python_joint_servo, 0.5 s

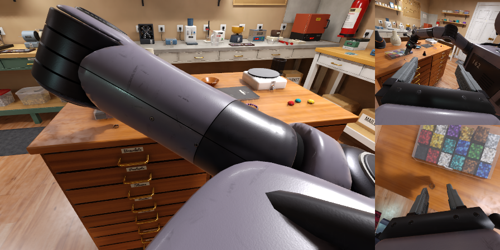R joints 116 -19 122 73 75 55 -37, 618 -376 78, 43 -10 -90, -24 -97 -1, 46. L joints 55 27 -12 97 -59 84 -37, 422 118 272, -15 -99 -7, -99 16 -2, 94. Torso joints 305. Camera 110 -72 369, 49 -68 -55, -81 -59 0
right.servo_j([2.021, -0.326, 2.131, 1.279, 1.316, 0.962, -0.642])
right.gripper.move(0.046)
left.servo_j([0.954, 0.476, -0.216, 1.689, -1.021, 1.473, -0.647])
left.gripper.move(0.094)
torso.move(0.305)

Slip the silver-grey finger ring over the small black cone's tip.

right.servo_j([1.957, -0.311, 2.143, 1.149, 1.320, 0.952, -0.615])
